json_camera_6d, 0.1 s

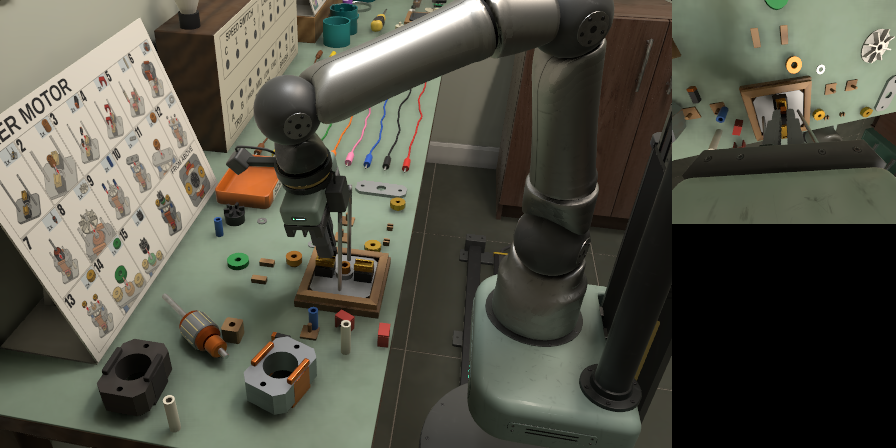R -14 28 869, 18 70 69, 20 -72 67, 7. Camera 597, 0 -81 -58
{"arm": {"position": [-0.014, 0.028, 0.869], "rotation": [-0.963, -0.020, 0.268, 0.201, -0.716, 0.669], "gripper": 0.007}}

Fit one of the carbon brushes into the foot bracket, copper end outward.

{"arm": {"position": [-0.014, 0.030, 0.870], "rotation": [-0.963, -0.019, 0.268, 0.201, -0.716, 0.669], "gripper": 0.006}}
